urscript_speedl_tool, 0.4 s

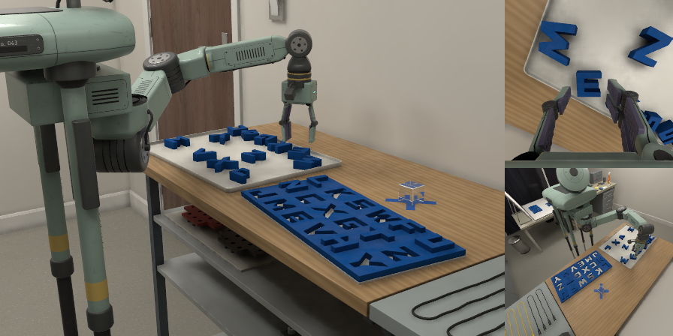R 117 449 1714, 0 100 0, -91 0 40, 60. Base. Camera 517, -1 30 95, 100 2 0

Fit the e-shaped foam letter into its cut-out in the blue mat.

speedl(in_tool([0.001, 0.003, 0.066, 0.00, 0.00, -0.02]), a=5)
rq_move(128)
set_base([0.000, 0.000, 0.000])
